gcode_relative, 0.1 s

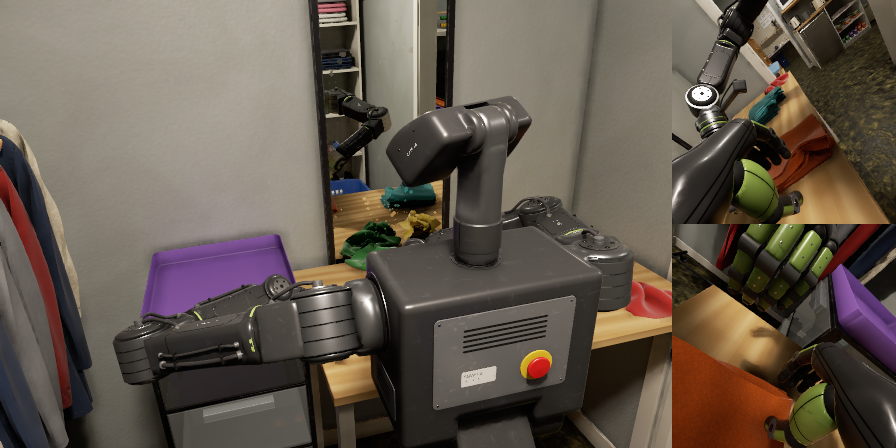R 469 33 829, 0 7 -100, 4 100 7, 43, tips 15 18 124, 21 76 126, 4 76 125, -13 76 122, -27 78 109. L 356 105 888, 1 -34 -94, -3 94 -34, 40, tips 15 -19 124, 21 -74 125, 4 -74 125, -13 -74 122, -28 -76 109. Base. Camera -564 313 1580, 90 -18 -40, -22 -97 -6

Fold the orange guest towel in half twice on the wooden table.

T1 G91 G1 X0.0 Y0.0 Z0.0 A0.0 B0.0 C0.0 S42.4
T1 M100 (thumb) 0.4 1.2 -0.1
T1 M100 (ring) 0.0 -3.7 0.0
T1 M100 (little) 0.0 -3.8 0.0
T2 G91 G1 X0.0 Y0.0 Z0.0 A0.0 B0.0 C0.0 S39.9
